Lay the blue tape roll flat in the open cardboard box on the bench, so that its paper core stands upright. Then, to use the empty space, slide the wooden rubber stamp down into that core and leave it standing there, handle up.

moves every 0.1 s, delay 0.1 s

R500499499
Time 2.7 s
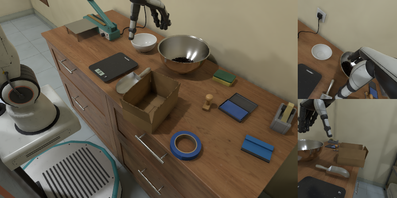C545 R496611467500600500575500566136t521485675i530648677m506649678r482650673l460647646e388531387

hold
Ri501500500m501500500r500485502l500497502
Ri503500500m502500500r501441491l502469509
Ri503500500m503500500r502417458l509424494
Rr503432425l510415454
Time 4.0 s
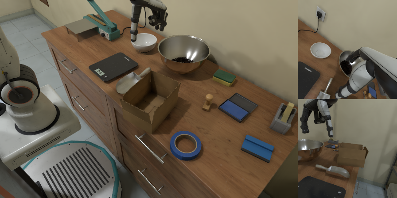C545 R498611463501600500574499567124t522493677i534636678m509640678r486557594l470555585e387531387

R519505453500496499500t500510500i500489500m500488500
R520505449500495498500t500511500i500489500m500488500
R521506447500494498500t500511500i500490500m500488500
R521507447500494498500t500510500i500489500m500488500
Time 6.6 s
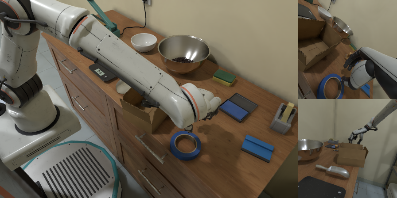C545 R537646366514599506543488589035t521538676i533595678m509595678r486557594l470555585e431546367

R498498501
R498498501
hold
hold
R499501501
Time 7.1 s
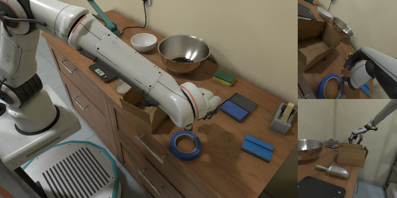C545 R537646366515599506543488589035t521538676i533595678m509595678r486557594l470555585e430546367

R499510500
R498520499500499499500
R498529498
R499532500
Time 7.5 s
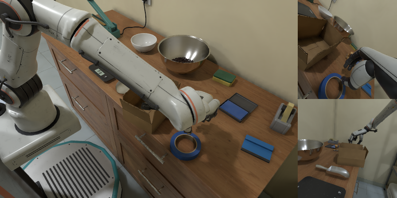C545 R537651366515599506543488590035t521538676i533595678m509595678r486557594l470555585e432547367

R499528500
R499520501
R499510500
R499503501
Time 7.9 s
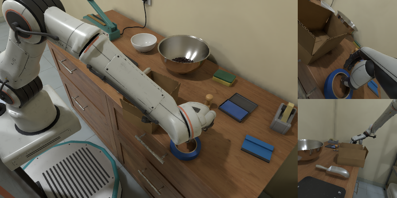C545 R537663366515599507542488590035t521538676i533595678m509595678r486557594l470555585e436550365

hold
hold
Rt500504500i500494500m500495500
hold
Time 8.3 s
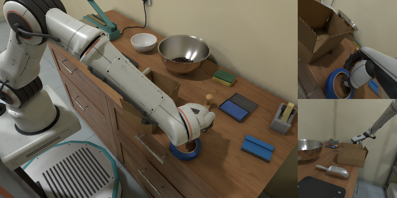C545 R537664366515599506542488590035t521538676i533595678m509595678r486557594l470555585e437551364

Rt500504501i500494500m500495500
Rt500504501i500494500m500495500
Rt500504500i500494500m500495500
Rt500506500i500493500m500495500
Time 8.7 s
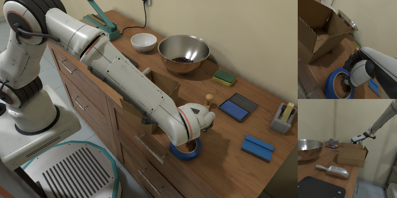C545 R537664366515599506542488590022t522544677i533586679m509587678r486557594l470555585e437550364

Rt500506500i500493500m500495500
Rt500506500i500493500m500495500
Rt500501499i500498499m500495500
Rm500495500
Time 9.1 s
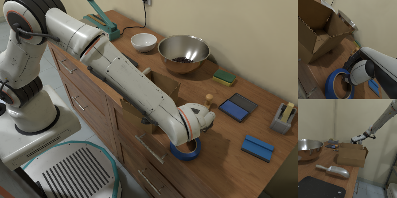C545 R537664366515599506542488590012t522548678i534581680m509581678r486557594l470555585e437550365

Rt500510498i499493498m500498499r500500499
Rt501521494i498488497m500495496r500501496l500501497
Rt503530490i497484495m499490494r500500496l501500496
Rt503531489i496484494m499487494r500500496l501501496
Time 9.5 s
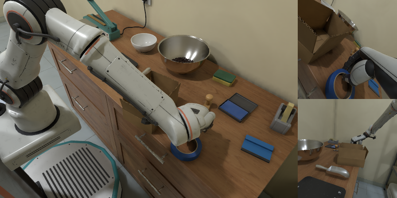C545 R537664366515599506542488590009t521549677i534579679m509581678r486557591l470556583e437550364

Rt504530489m499487494r500500496l501501496
Rr500500496
Ri497484494r500501496l500501497
Rr500501496l500501497
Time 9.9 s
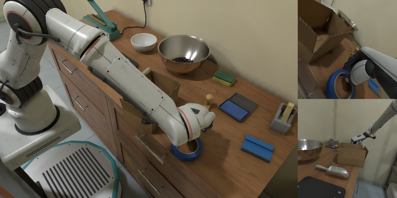C545 R537664366515599506542488590008t520550677i534579679m509580678r486557586l470557578e437551364

hold
R499494500t505530489m499487493r500501496l500501497
R498485500
R498472501
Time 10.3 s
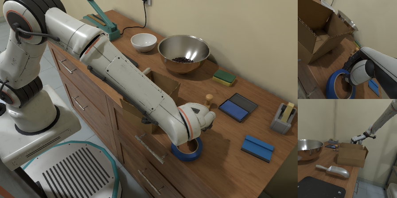C545 R537662366515599506542488590008t521549677i534578679m508580678r486558582l469559574e436550365

R497462503r499502498l500501498
R495455505
R493451508
R490450512
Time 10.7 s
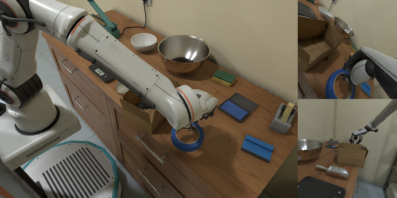C545 R535646367516599506542487590008t521549677i534578679m508580677r486560580l469560572e430545368

R486451516
R481455520500501501500
R476460525
R473468530
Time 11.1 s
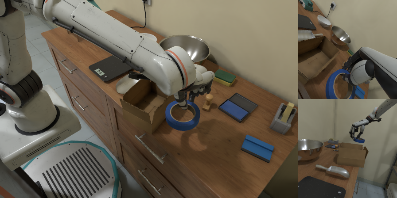C545 R529625375516599506543488589008t521549677i534578679m508580677r486560579l469560572e418538374

R469475535
R467485537
R465494538501500501500
R466502537t506530489m500488494r500501500
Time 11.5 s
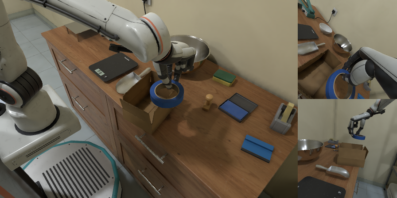C545 R515617390516599506544488589008t521549677i534578679m508580677r486560579l469560572e402533381

R470508533
R477512525500500501500
R485514516
R492511508
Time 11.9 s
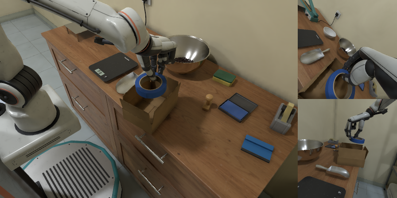C545 R504621403515599505544488589008t521549677i535578679m509580677r486561580l469560572e388531386

R497505503
R499501501501500500500
hold
hold
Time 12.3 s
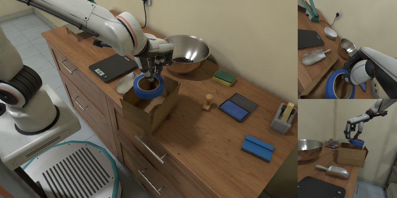C545 R503623404515599506544487589008t521549677i535578679m509580677r486561580l469560572e387531386

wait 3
R500499499
Rt506531489
hold
hold
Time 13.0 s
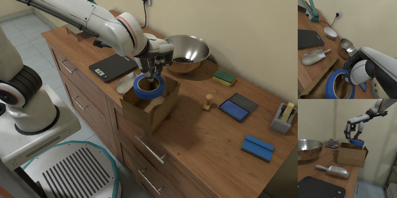C545 R503623404515599507544487589008t521549677i535578679m509580677r486561580l469560572e387531386

R499507501498500502500
R498515503496501505500
R498522503496501504500
R498525501498500502500
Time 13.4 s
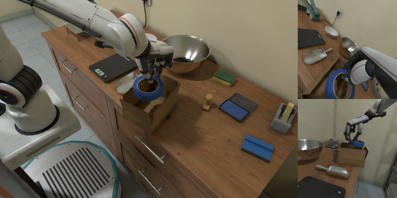C545 R502627405512599504545491589008t522549677i535578679m509580677r486561580l469560572e389531386

R498530500
R499533500
R498536500
R498535500
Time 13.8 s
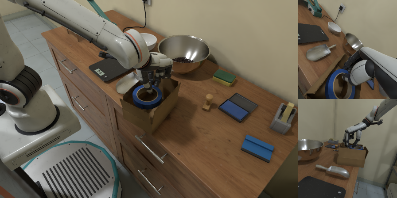C545 R502642405509600502545494589008t522549677i535578679m509580677r486561580l469560572e396532385

R498534500
R498531500t507531489
R498526500
R499520500
